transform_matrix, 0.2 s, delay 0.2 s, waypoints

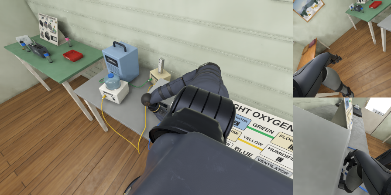R 190 -467 41, -2 -27 -96, -100 9 0, 13, tips 17 27 106, 18 67 107, 6 43 74, -10 40 66, -21 39 59. L 430 218 448, 0 0 -100, -100 0 0, 96, tips 15 12 123, 21 -106 124, 4 -106 125, -13 -107 122, -28 -104 102. Base. Head -58 50. Camera 91 -66 721, 34 -55 -77, -85 -53 0
right matrix: -0.085 -0.996 -0.022 0.190 -0.958 0.088 -0.274 -0.467 0.275 -0.003 -0.962 0.041; gripper: 0.013; thumb: 0.017 0.027 0.106; index: 0.018 0.067 0.107; middle: 0.006 0.043 0.074; ring: -0.010 0.040 0.066; little: -0.021 0.039 0.059
left matrix: 0.000 -1.000 0.000 0.430 -1.000 0.000 0.000 0.218 0.000 0.000 -1.000 0.448; gripper: 0.096; thumb: 0.015 0.012 0.123; index: 0.021 -0.106 0.124; middle: 0.004 -0.106 0.125; ring: -0.013 -0.107 0.122; little: -0.028 -0.104 0.102
base: 0.000 0.000 0.000
head: -1.011 0.872

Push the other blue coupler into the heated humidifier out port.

right matrix: -0.079 -0.997 -0.020 0.179 -0.958 0.081 -0.276 -0.444 0.277 -0.003 -0.961 0.076; thumb: 0.017 0.026 0.106; middle: 0.006 0.043 0.073; ring: -0.010 0.040 0.065; little: -0.021 0.040 0.058
left matrix: 0.000 -1.000 0.000 0.430 -1.000 0.000 0.000 0.217 0.000 0.000 -1.000 0.449
head: -1.008 0.871
